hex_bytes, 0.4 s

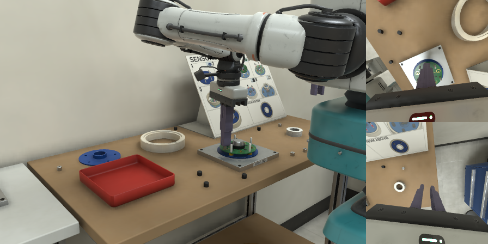R 492 265 1271, 0 100 0, 92 0 39, 22. L 123 345 959, -1 100 0, -41 0 91, 0. Base. Camera 1236, 0 29 96, 100 0 0

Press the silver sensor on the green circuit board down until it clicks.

800800800800800800D487FF80287F800800800FFF800800800
